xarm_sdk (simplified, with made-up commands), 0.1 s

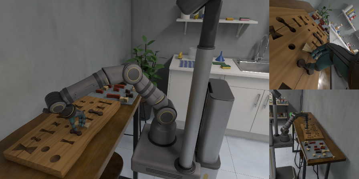R 437 165 59, 0 1 -100, -15 -99 -1, 23, tips 13 21 105, 20 57 105, 5 57 105. Base. Camera 1 746 580, 24 -87 -43, -96 -27 1
arm.set_servo_cartesian([436.9, 164.5, 59.1, -179.6, 0.1, -8.5])
arm.set_gripper_position(246)
arm.move_thumb(13.0, 20.9, 104.5)
arm.move_index(20.1, 56.9, 105.1)
arm.move_middle(5.3, 56.8, 105.3)
base.move(0.0, 0.0, 0.0)

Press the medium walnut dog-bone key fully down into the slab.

arm.set_servo_cartesian([438.8, 131.0, 78.6, -180.0, 0.4, -7.0])
arm.set_gripper_position(357)
arm.move_thumb(12.1, 15.6, 104.4)
arm.move_index(20.1, 62.0, 105.1)
arm.move_middle(5.3, 61.1, 105.3)
base.move(0.1, 0.1, 0.0)
